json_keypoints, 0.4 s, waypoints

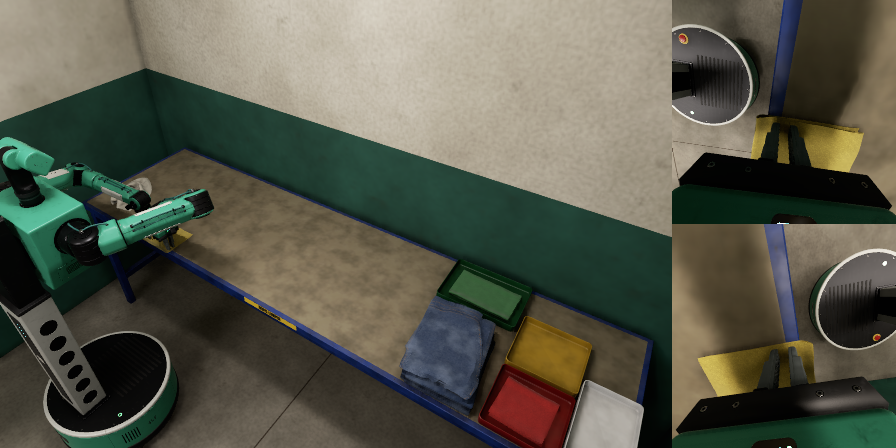R 472 -70 16, 0 0 -100, -100 0 0, 14. L 473 66 17, -1 0 -100, 100 -1 -1, 14. Base. Camera -439 -1634 1470, 64 44 -63, 56 -83 0
{"right": {"points": [472.2, -69.7, 135.8, 488.9, -70.2, 15.8, 454.9, -70.3, 15.9]}, "left": {"points": [474.1, 65.4, 137.3, 490.2, 65.5, 17.2, 456.5, 65.7, 17.4]}, "base": [0.0, 0.0, 0.000]}

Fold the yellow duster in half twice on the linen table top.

{"right": {"points": [470.5, -69.6, 138.5, 487.6, -70.3, 18.5, 453.6, -70.3, 18.4]}, "left": {"points": [471.9, 65.0, 140.2, 488.3, 65.1, 20.1, 454.8, 65.3, 20.2]}, "base": [-0.2, 0.1, 0.000]}
